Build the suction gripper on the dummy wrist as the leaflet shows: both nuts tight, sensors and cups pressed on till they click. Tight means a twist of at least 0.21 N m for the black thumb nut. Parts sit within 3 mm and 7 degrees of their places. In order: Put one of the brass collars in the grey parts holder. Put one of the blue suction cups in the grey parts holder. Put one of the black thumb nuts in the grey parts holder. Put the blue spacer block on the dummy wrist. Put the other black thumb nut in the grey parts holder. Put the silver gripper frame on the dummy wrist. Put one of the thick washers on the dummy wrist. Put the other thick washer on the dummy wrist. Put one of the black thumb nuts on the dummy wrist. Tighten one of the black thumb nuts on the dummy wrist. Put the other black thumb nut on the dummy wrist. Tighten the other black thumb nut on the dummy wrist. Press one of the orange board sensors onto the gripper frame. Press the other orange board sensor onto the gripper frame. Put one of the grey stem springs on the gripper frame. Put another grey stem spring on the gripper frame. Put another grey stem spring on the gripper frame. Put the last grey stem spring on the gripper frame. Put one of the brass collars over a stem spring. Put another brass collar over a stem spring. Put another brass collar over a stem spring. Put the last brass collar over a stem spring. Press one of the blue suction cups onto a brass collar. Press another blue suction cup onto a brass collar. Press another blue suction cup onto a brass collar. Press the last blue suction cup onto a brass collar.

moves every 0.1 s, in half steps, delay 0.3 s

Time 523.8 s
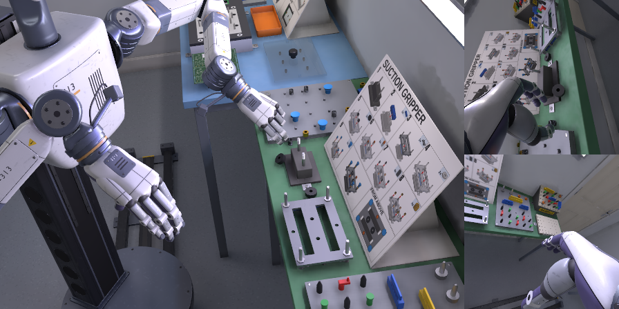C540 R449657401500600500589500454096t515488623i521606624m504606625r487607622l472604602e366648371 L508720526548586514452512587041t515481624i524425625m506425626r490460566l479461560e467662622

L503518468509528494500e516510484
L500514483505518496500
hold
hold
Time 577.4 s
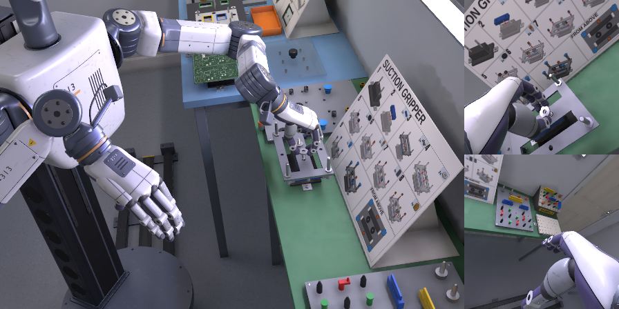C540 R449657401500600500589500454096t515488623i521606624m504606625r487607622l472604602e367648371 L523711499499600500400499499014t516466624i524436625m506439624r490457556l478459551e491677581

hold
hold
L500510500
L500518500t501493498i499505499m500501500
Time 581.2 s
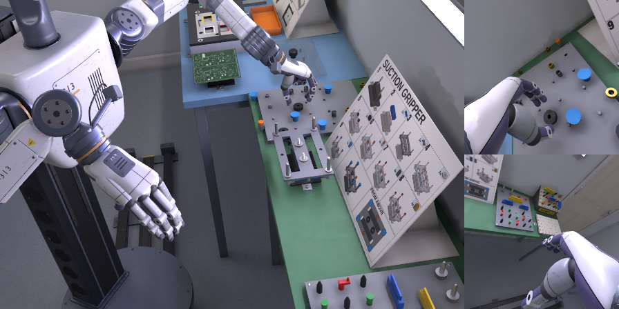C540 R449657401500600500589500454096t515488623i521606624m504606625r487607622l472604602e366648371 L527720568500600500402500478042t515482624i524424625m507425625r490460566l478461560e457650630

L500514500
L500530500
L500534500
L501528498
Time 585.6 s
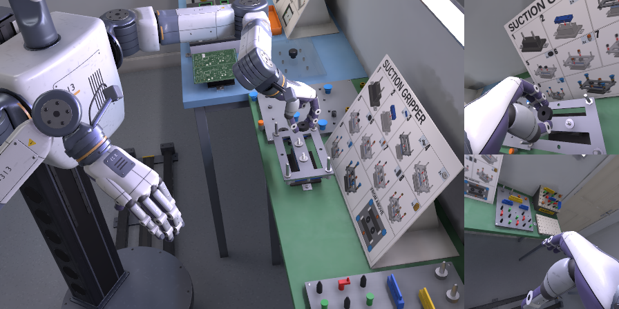C540 R449657401500600500589500454096t515488623i521606624m504606625r487607622l472604602e367648371 L524696502505600499415504448023t515474624i524436625m506437625r490459561l478460555e498656571

Lt500496499i500503499m500501499e500496500
Lt500497499r500500501l501501501
Lt500498500i499502500r500501502l501501502
L500500500r500501503
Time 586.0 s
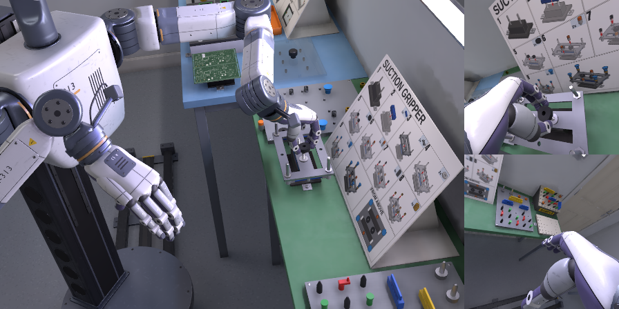C540 R449657401500600500589500454096t515488623i521606624m504606625r487607622l472604602e366648371 L524709499506600499418504444022t515474624i524436625m507437626r490458559l478459553e498653568

Lt501494499i499503499m500501500
L500502500t501495499e501494496
L497504501t501496499i500502499e501488496
L498508499t501498500m500501500l500500501e501486498
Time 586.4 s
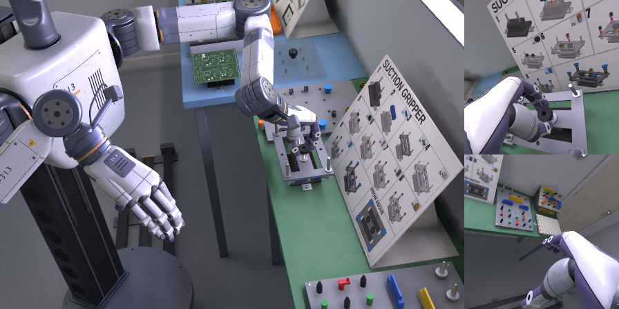C540 R449657401500600500589500454096t515488623i521606624m504606625r487607622l472604602e367648371 L524709499506600499417504444023t514475625i524436626m506437625r490459561l479460555e498653568

L498512499e501490496
L500518500r500500501e501498496
L500518500500506500500
L500514500500542500500l500500501
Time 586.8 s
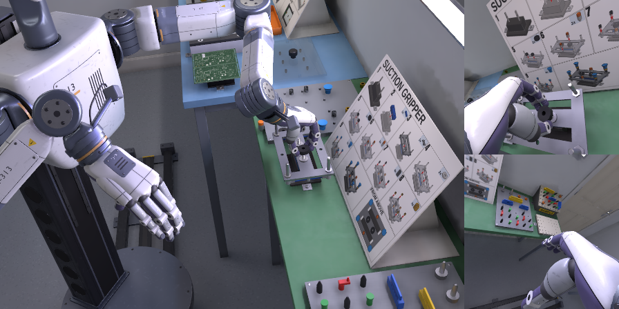C540 R449657401500600500589500454096t515488623i521606624m504606625r487607622l472604602e367648371 L524710499506600499417504444023t514474624i524436625m507436626r490459562l479460556e498652567

L502506501500582500500r500500501
L502500501500606500500i500502500
L500500500500604500500t500499500i500501500m500500499
L500500500498570499500i500501500m500500499
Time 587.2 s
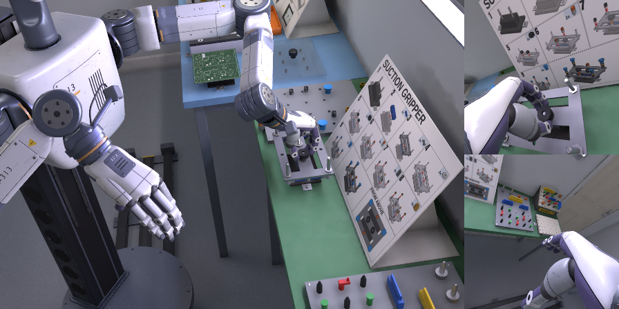C540 R449657401500600500589500454096t515488623i521606624m504606625r487607622l472604602e367648371 L524713499505600499412504452023t514474625i524436625m506436626r490459562l478460556e498651569

Lt499501500i500499500m500499500r500500499
Lt499503500i500497500m500497501
Lt499505500i500495500m500494501
Lt500515500i500484500m500483500r500500502l500500501
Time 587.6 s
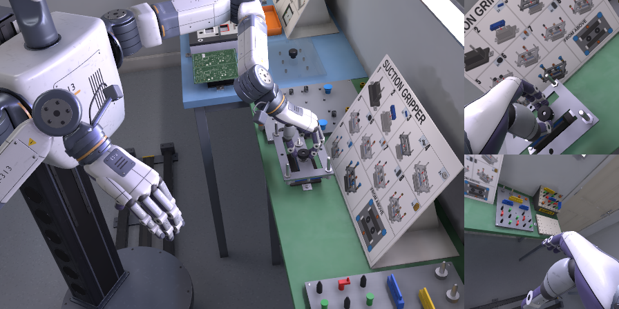C540 R449657401500600500589500454096t515488623i521606624m504606625r487607622l472604602e367648371 L524713499504600496401504514024t515475625i524435626m506436625r490459563l478460557e493651587

Lt501517499i500480499m500478499
Li499485499m500484499l500500501
Lr500500502l500500501
Lt500502500
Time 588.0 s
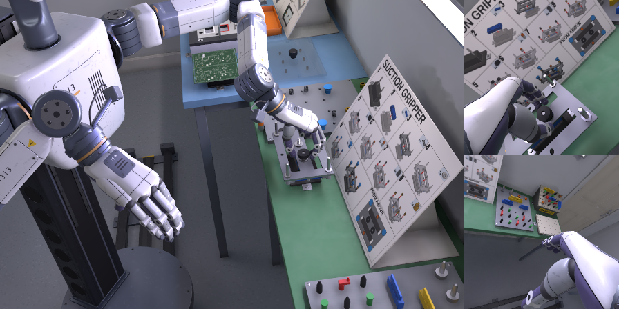C540 R449657401500600500589500454096t515488623i521606624m504606625r487607622l472604602e367648371 L524713499504600495401505516038t514481625i524428626m506428626r490459563l478460557e493651588

Lr500501501
Ll501501501
hold
hold
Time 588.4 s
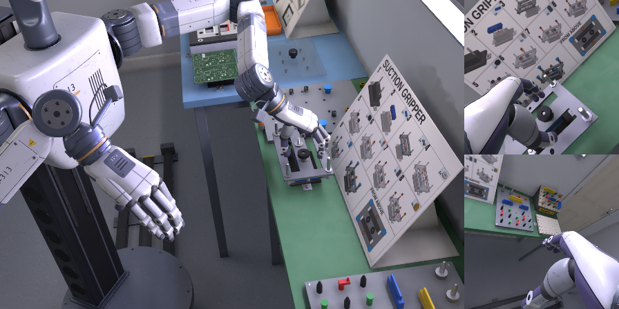C540 R449657401500600500589500454096t515488623i521606624m504606625r487607622l472604602e367648371 L524713499504600495401505516066t515494624i523413625m507412625r490460566l478460559e493651588

L529500510507502505500
L558502518510502510500
L566500513509500508500
L552500499
L537498484
L529498476t502495500
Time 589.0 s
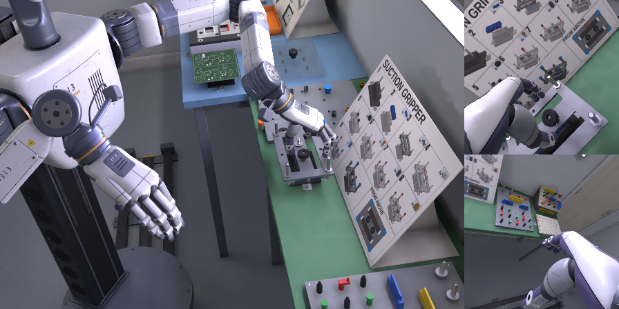C540 R449657401500600500589500454096t515488623i521606624m504606625r487607622l472604602e367648371 L529713501501600499401501517066t515494624i523413625m507412625r490460566l479461560e493650588

L515500467t505494500e511496469
L499500463t507494501e509496470
L482500466t509497501e508496474
L469502474t509502501
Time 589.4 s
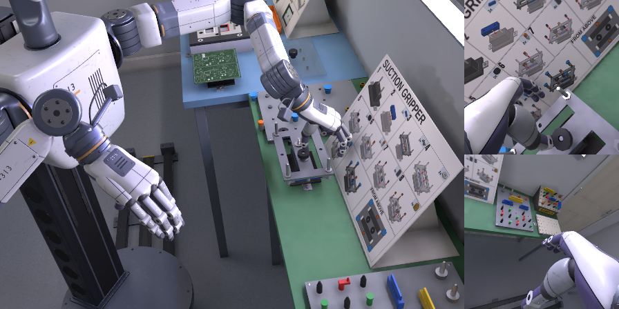C540 R449657401500600500589500454096t515488623i521606624m504606625r487607622l472604602e367648371 L537713500499600501401499517069t510497624i523413625m507412625r490460566l479461560e494650584

L464502490t507507500
L462502506t504509500
L473502522t500510500
L483502532t496510500
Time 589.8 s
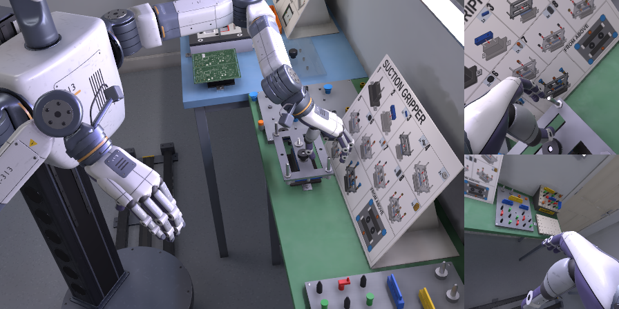C540 R449657401500600500589500454096t515488623i521606624m504606625r487607622l472604602e367648371 L536713494499600500401499517057t516485624i523413625m507412625r490460566l479461560e496649579

L500502536t494508500
L512502535t492505500
L526502525t491500500
L535502512t490495500
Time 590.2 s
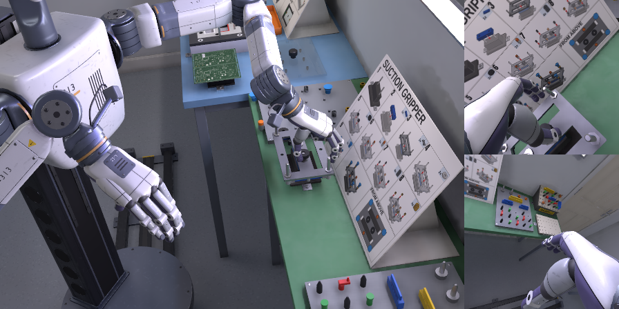C540 R449657401500600500589500454096t515488623i521606624m504606625r487607622l472604602e367648371 L531713496499600500401499517066t524494624i523413625m507412625r490460566l479461560e495650582

L535502495t492491500
L529502479t497489500e510496478
L514500469t501490500e510494468
L500500464t505492501
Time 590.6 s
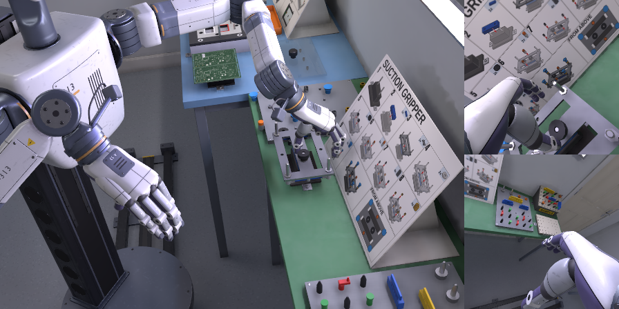C540 R449657401500600500589500454096t515488623i521606624m504606625r487607622l472604602e367648371 L534713501499600500401499517076t514504624i523413625m507412625r490460566l479461560e494650586

L484500467t508495501
L471502475t509499501
L464502490t509504501
L462504506t507509501
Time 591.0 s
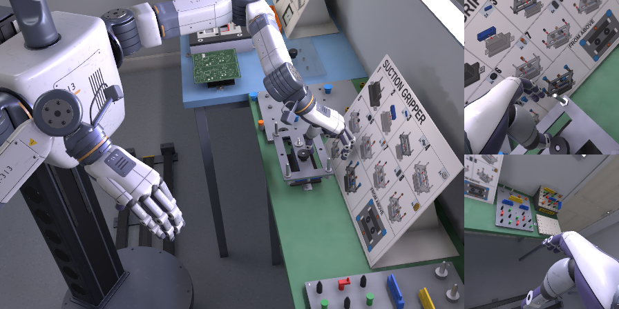C540 R449657401500600500589500454096t515488623i521606624m504606625r487607622l472604602e367648371 L538714497499600501401499517062t507490623i523413625m507412625r490460566l479461560e495650581

L468504522t504513501
L480504533t499515500
L498504538t494513500
L514504536t492510499
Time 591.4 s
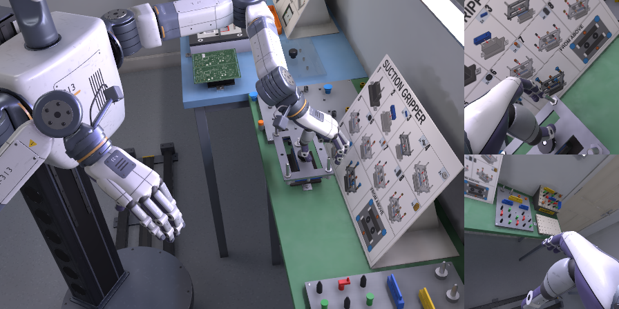C540 R449657401500600500589500454096t515488623i521606624m504606625r487607622l472604602e366648371 L533713493499600500401499517055t520483624i523413625m507412625r490460566l479461560e496650580

L526502525t491503500
L533502513t490496500
L535500495t491492500e507496490
L530500481t495489500e507494476
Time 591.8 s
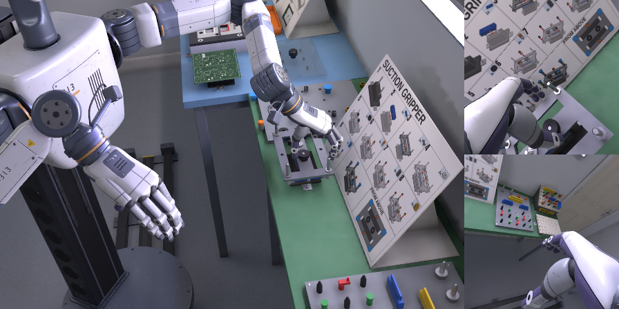C540 R449657401500600500589500454096t515488623i521606624m504606625r487607622l472604602e367648371 L531714499499600500401499517075t523503624i523413625m507412625r490460566l479461560e494650585

L516500470t500489500e510494471
L500500464t504491501
L484500467t508493501
L471502475t510499501
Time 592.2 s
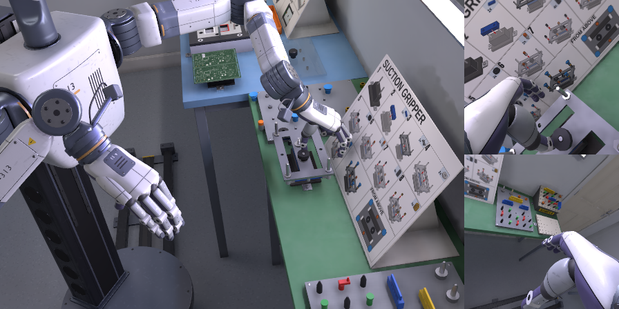C540 R449657401500600500589500454096t515488623i521606624m504606625r487607622l472604602e367648371 L537714500499600500401499517072t508500623i523413625m507412625r490460566l479461560e494650584

L464502490t511504501
L462504503t509510501
L469504520t505514501
L477504530t499516500
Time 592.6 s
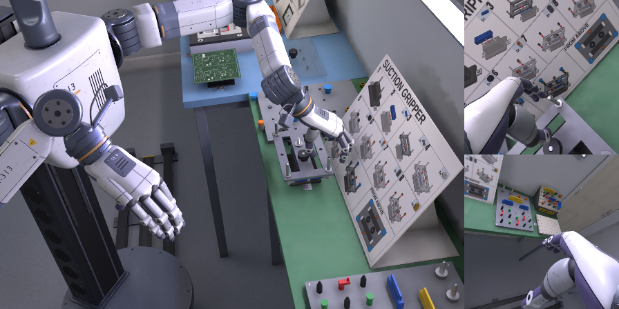C540 R449657401500600500589500454096t515488623i521606624m504606625r487607622l472604602e367648371 L536713494499600500401499517055t510482623i523413625m507412625r490460566l479461560e496650579

L480504530t495513500
L478504519t493509499
L484502506t492504500
L493500500t496497500
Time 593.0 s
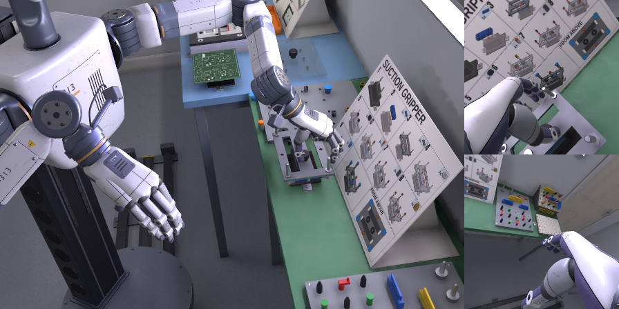C540 R449657401500600500589500454096t515488623i521606624m504606625r487607622l472604602e366648371 L531714496499600500401499517064t524492625i523413625m507412625r490460566l479461560e495650582

Lt498494500
hold
Lt500497500
L508500506
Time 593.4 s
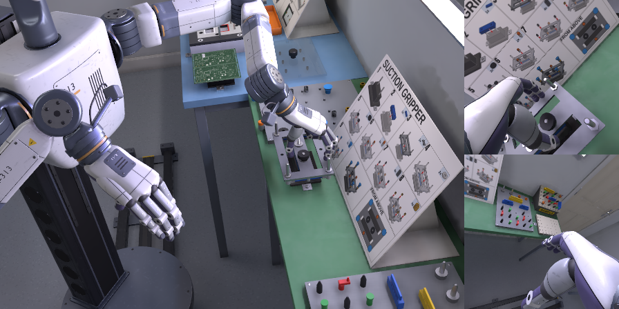C540 R449657401500600500589500454096t515488623i521606624m504606625r487607622l472604602e367648371 L528714498500600500401499517072t515500624i523413625m507412625r490460566l479461560e494650585

L526502515
L539502517498500499500
L541502514e500496507
L538502502t499494500e501492491
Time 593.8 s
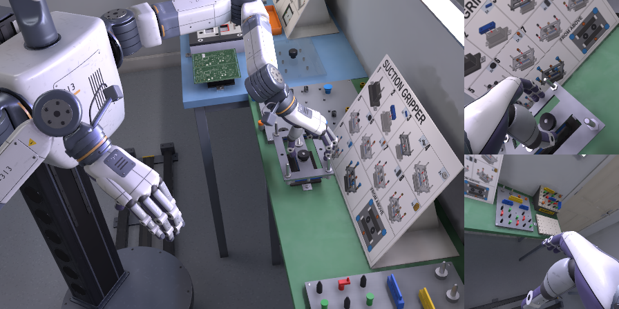C540 R449657401500600500589500454096t515488623i521606624m504606625r487607622l472604602e367648371 L528714499499600500401499517066t515494624i523413625m507412625r490460566l479461560e494650585

L535502485t501492500e509496477
L522500471t503492501
L508500464t505493501
L490500464t507496501
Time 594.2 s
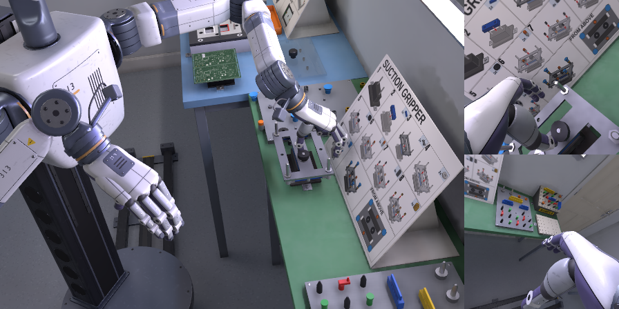C540 R449657401500600500589500454096t515488623i521606624m504606625r487607622l472604602e367648371 L535714501500600500401500517071t512499624i523413625m507412625r490460566l479461560e494650586

L477500470t508500501
L468502483t508505501
L463502497t506509500
L467504513t502511500
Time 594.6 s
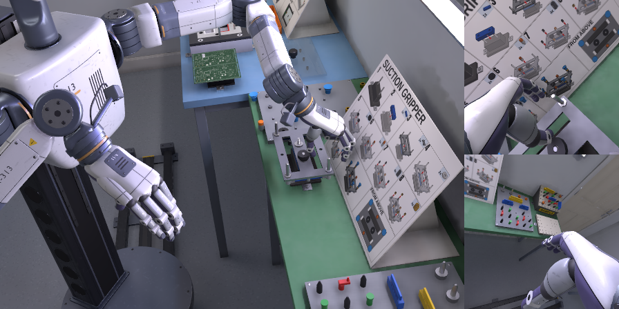C540 R449657401500600500589500454096t515488623i521606624m504606625r487607622l472604602e367648371 L538714496500600500401500517059t511486624i523413625m507412625r490460566l479461560e495650581

L475502526t498513499
L471502531t493497500i500506500m500511500
L453500526t492496500
L453498516t492500500i500506500m500505500e495496518
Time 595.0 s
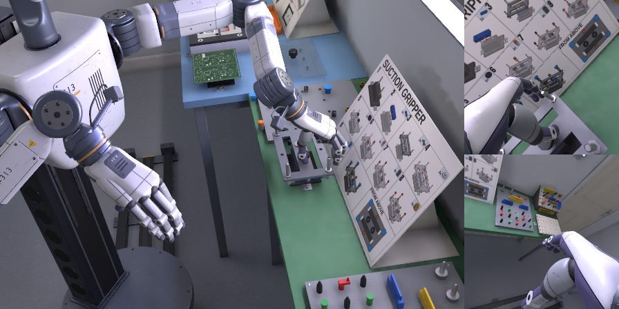C540 R449657401500600500589500454096t515488623i521606624m504606625r487607622l472604602e367648371 L532714494500600499401500517059t523487625i523413625m507412625r490460566l479461560e496650581

L471498507i500505501m500503500e495492507
Lt499504500i500505500
Lt500493500i500501500m500503500
Lt500495500i500502500m500501500
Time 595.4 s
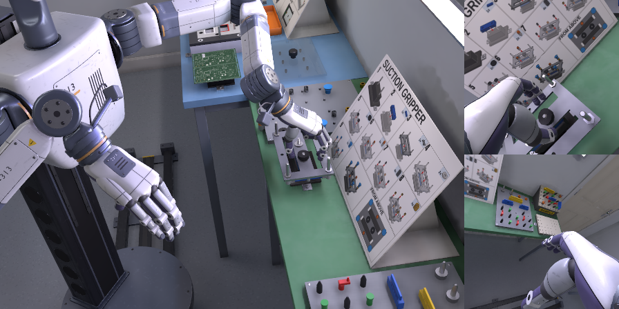C540 R449657401500600500589500454096t515488623i521606624m504606625r487607622l472604602e367648371 L524714499500600499401500516053t516488625i523419625m506422625r490460566l479461560e494650586

Lt500495500
Lt500499500i501500500
L498500499500476500500t500491499i500503499m500504499r500500499l500500499
L499500497500432500500t500497500i500502500m500501500r499500500l500499500
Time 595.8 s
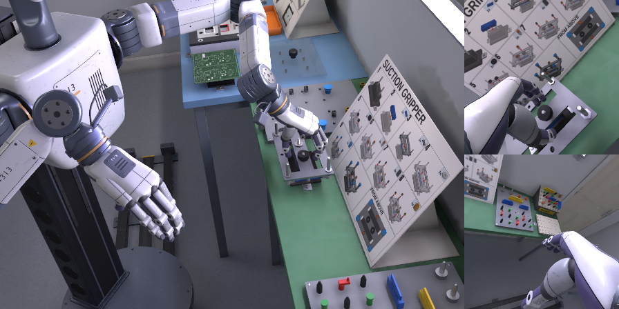C540 R449657401500600500589500454096t515488623i521606624m504606625r487607622l472604602e367648371 L523714499500600500401500517049t515487625i523422625m506424625r490460566l479461560e494650586

L499500497500396500500t500491499i499505500m500504499r500499498l500500499e528508403
L501500496503380499500t500501500i500499500m500498500r500500501l500500501
L499502497503378499500r500500501e518502391
L498502499502378501500m500497501
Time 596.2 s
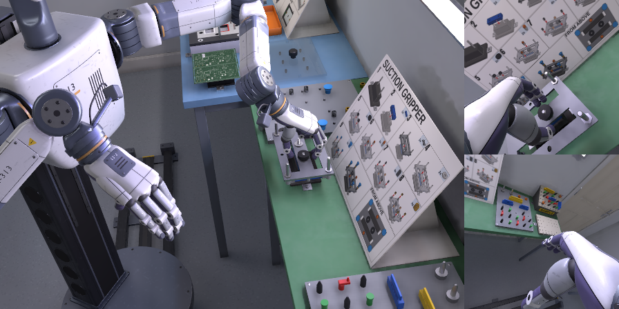C540 R449657401500600500589500454096t515488623i521606624m504606625r487607622l472604602e367648371 L523714499500600499400500498041t515482624i524425625m506426625r490460565l479461559e495650581

L502498501501402498500
L500500500503448499500
hold
Le501436488
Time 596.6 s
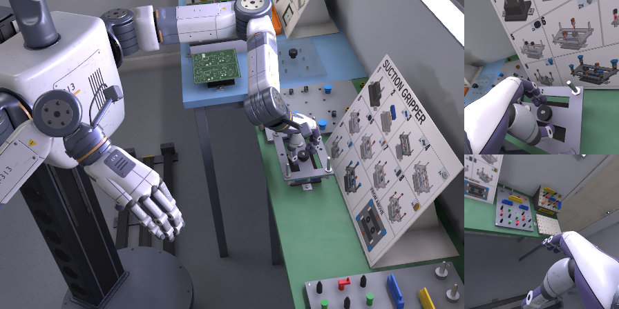C540 R449657401500600500589500454096t515488623i521606624m504606625r487607622l472604602e366648371 L523714499500600499434499425043t515482624i523424625m506424625r490460566l479461560e499652561

Lt500488500i500511500m500512500
hold
Lt500488500i500511500m500513500e501436491
Lt500497500i500504500m500506500e501436491
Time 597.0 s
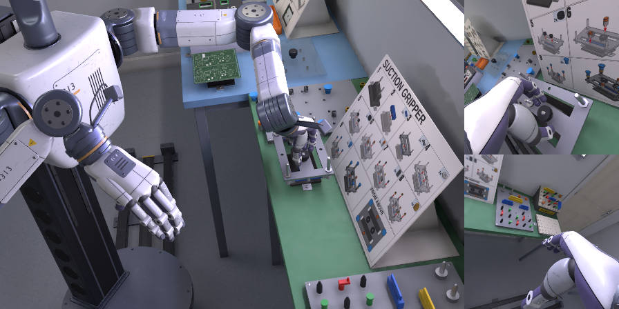C540 R449657401500600500589500454096t515488623i521606624m504606625r487607622l472604602e366648371 L523714499500600500453500412043t515483624i523424625m506424625r490460566l479461560e499654556

Lt500495498i500502499m500503498r500500499l500500499e501436491
Lt502482494i499507497m499509495r500500497l500500497
Lt503470488i498513495m499514492l501500497
Lt503469488i498514496m499516493r500500497
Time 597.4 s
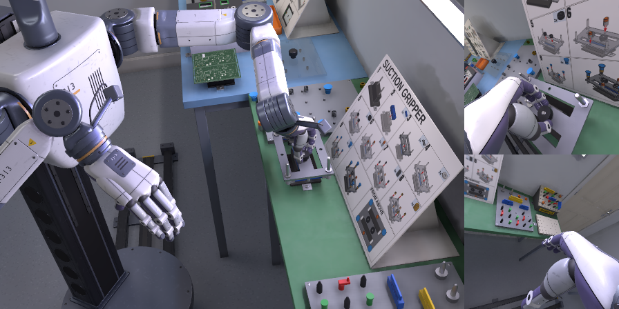C540 R449657401500600500589500454096t515488623i521606624m504606625r487607622l472604602e366648371 L523714499500600500453501412024t515473625i524434626m507435627r490460566l479461560e499654556

Re500502500 L500498500500524500500t503469488i498515496m499517493r500500497l501499497e498414499
L501498503499566502500t503470488e496396527
L501498503499600502500i497515495r500500497
L501500503499614502500m500516493r500500497l500500498
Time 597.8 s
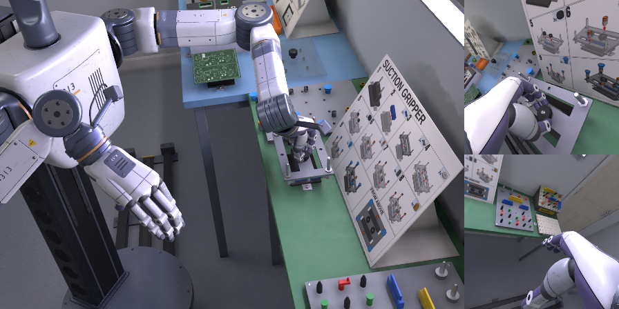C540 R449657401500600500589500454096t515488623i521606624m504606625r487607622l472604602e366648371 L523714499500600500452501412020t516471624i524435625m506435625r490460563l479461557e499654556

L501500503500618500500
L499500502500618500500m501515493r500499497l500500498
L499500502500618500500e470498611
L499500502499620502500t500471488l500499498
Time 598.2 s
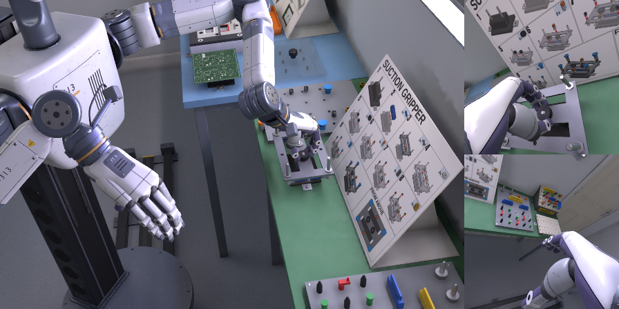C540 R449657401500600500589500454096t515488623i521606624m504606625r487607622l472604602e367648371 L523714499500600500408500462020t516471624i523436625m505436625r490460559l479460554e498640566

L499500502499610502500e467498584
L498500503497596501500i499514495r499499499l500499499
L498502503499586502500
L499502502499578502500e488490521
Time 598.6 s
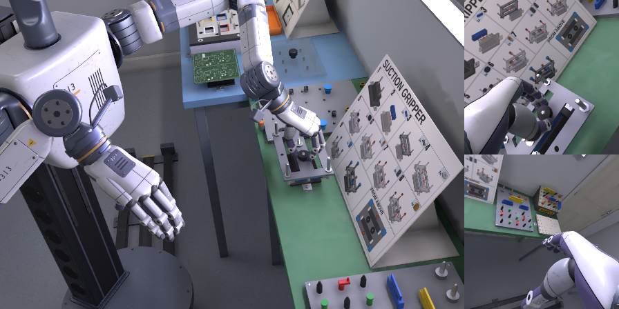C540 R449657401500600500589500454096t515488623i521606624m504606625r487607622l472604602e366648371 L524714499500600501409499540020t517471624i523435625m506436625r490459557l478459552e493640586

L499502502499572502500t499471488i498515495r500498499
L499500502499568502500
L499502502500566500500e503536502
L501502503500570500500e505564503
